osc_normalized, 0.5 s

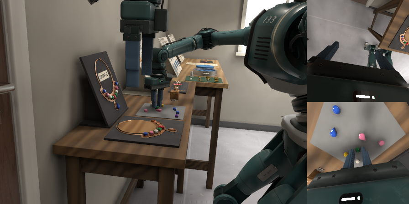R 473 -216 23, -1 0 -100, 61 79 -1, 22. L 412 435 263, 0 0 -100, 0 -100 0, 110. Base. Camera 309 927 349, 15 -95 -26, -99 -17 4

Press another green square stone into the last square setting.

[-0.002, -0.001, -0.012, 0.000, 0.000, 0.000, 0.88, 0.000, 0.000, 0.000, 0.000, 0.000, 0.000, -1.00, 0.000, 0.000, 0.000]
